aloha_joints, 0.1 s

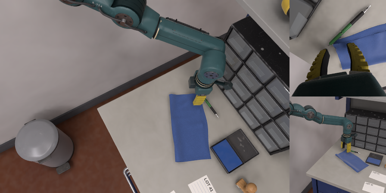R joints -48 15 42 19 2 -77 -15, 346 305 24, -4 1 -100, 89 -46 -4, 55. Torso joints 465. Camera 567 -57 863, -34 20 -92, 49 87 1
[-0.835, 0.256, 0.731, 0.333, 0.037, -1.337, -0.263, 0.60, 0.465]

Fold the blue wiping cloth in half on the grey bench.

[-0.838, 0.208, 0.806, 0.362, 0.037, -1.392, -0.258, 0.60, 0.465]
